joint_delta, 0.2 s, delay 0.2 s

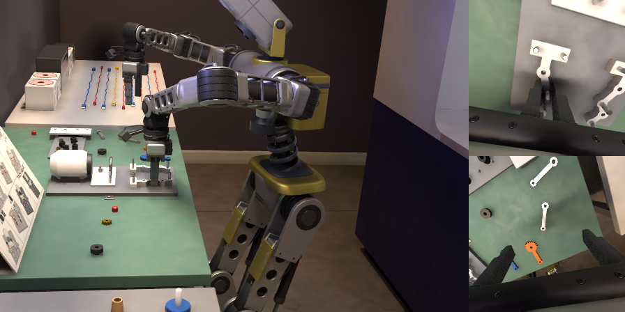R joints 88 77 -72 117 -83 104 -113, 358 -341 1052, 0 0 -100, -45 -89 0, 110. L joints 105 25 -117 109 -83 66 68, 389 75 926, 0 -1 -100, -20 -98 1, 17. Torso joints 430. Base. Camera 776 1571 1547, -36 -87 -33, -93 36 7

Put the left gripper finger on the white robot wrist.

R499497501499498499499460 L500495498498498502503515 B500500500
